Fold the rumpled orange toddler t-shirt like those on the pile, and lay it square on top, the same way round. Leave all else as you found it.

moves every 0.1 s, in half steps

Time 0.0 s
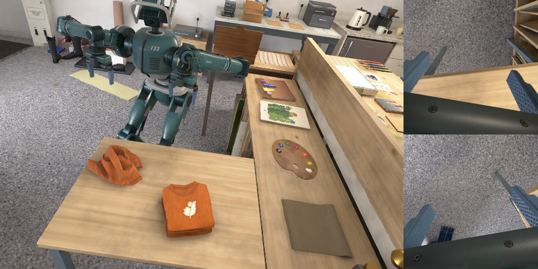C537 R394649532500600500591500458110e340606582 L494653514500600501591500458110e559617545

hold
L501492496498496500500
L503480487496488501500
L504470479494482499500e494494493
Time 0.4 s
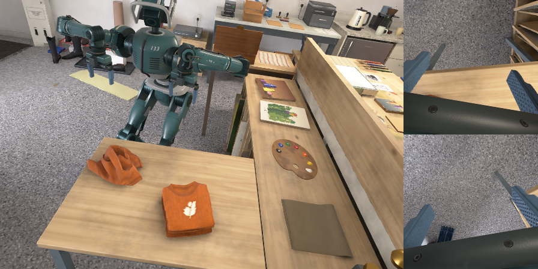C537 R394649532500600500591500458110e340606582 L495650512500600499593500464110e558617545

L505464474494478499500e492494490
L508460472494476499500e492494490
L510454469492472500500e490482494
L509450467490470500500
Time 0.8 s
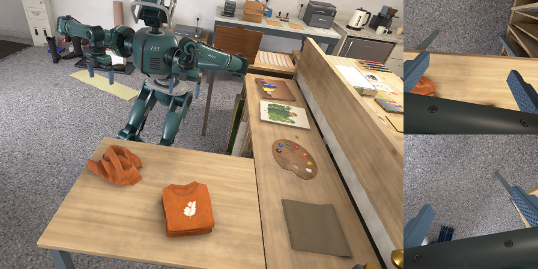C537 R394649532500600500591500458110e340606582 L496641506501600494598498482110e557615543

L509446465490468500500
L510446463490468500500
L510446463488468501500
L511446465487466499500
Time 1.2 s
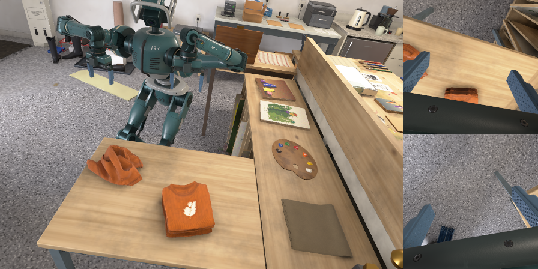C537 R394649532500600500591500458110e340606582 L499630498503599486600497506110e554608542

L511446465490466500500
L511446465490468500500
L511450465490470500500e480464500
L510454469490472500500
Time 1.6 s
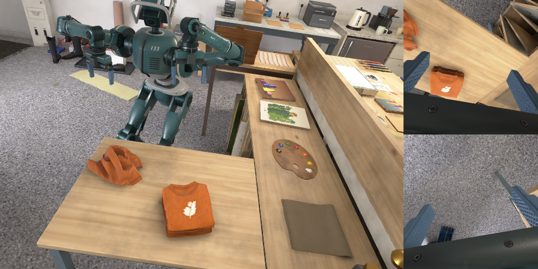C537 R394649532500600500591500458110e340606582 L501619491508598481596498529110e549601541

L508456472492474500500
L507462474492478500500
L508468478494480499500
L505478485496486499500
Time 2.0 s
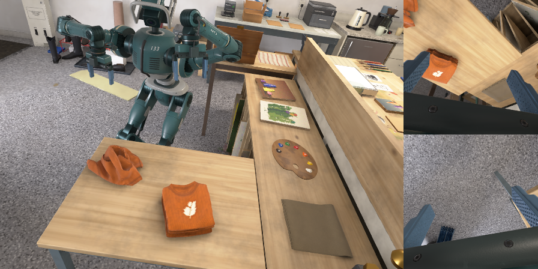C537 R394649532500600500591500458110e340606582 L503611486511597478590500544110e545596541

L503490493
hold
hold
hold
B503502503
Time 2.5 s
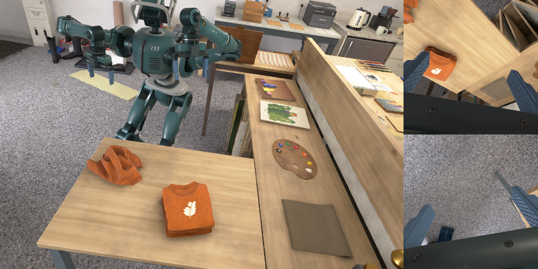C537 R394649532500600500591500458110e340606582 L503611485512597477589500545110e544595541

B511506510
B523512521
L501504496500500500500 B534518532
B543523540
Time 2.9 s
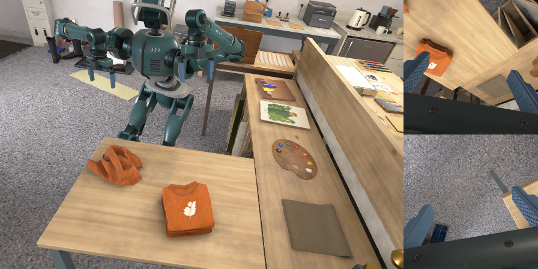C537 R400649520500600500593500463110e343606567 L511610479513597478587500550110e549595537

B550528547
B554531552
B557533555
B557532555
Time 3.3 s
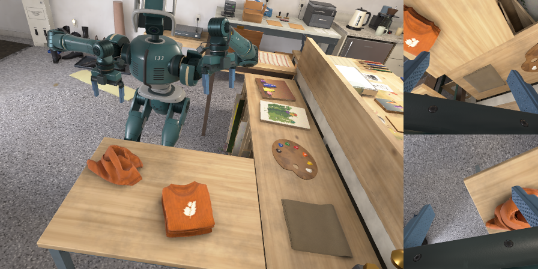C537 R418649488500600500597500477110e355606527 L534611465516597480578500562110e564595527

B555531552
B550528548
B544525542
B536520534
